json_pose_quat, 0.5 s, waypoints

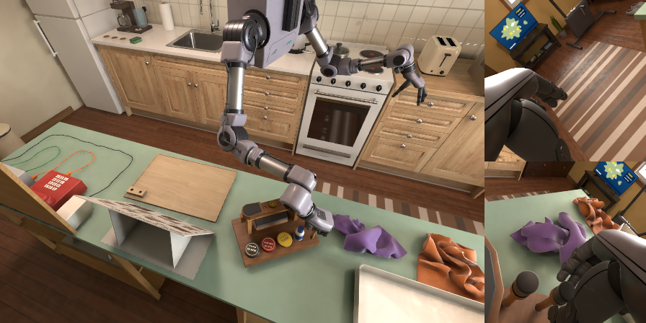R 512 -415 113, 1 0 -100, 83 55 1, 31, tips 15 23 124, 23 70 126, 5 70 126, -12 41 61, -27 37 57. L 592 425 256, 0 0 -100, -100 0 0, 96, tips 15 12 123, 26 -105 124, 5 -106 125, -16 -106 122, -40 -102 103. Base. Camera 550 -901 892, -42 55 -72, 80 59 -1
{"right": {"position": [0.512, -0.415, 0.113], "rotation": [0.002, 0.474, 0.881, 0.004], "gripper": 0.031, "thumb": [0.015, 0.023, 0.124], "index": [0.023, 0.070, 0.126], "middle": [0.005, 0.070, 0.126], "ring": [-0.012, 0.041, 0.061], "little": [-0.027, 0.037, 0.057]}, "left": {"position": [0.592, 0.425, 0.256], "rotation": [0.000, 0.707, -0.707, 0.001], "gripper": 0.096, "thumb": [0.015, 0.012, 0.123], "index": [0.026, -0.105, 0.124], "middle": [0.005, -0.106, 0.125], "ring": [-0.016, -0.106, 0.122], "little": [-0.040, -0.102, 0.103]}, "base": [0.000, 0.000, 0.000]}

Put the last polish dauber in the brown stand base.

{"right": {"position": [0.507, -0.410, 0.151], "ring": [-0.011, 0.040, 0.066], "little": [-0.027, 0.037, 0.059]}}
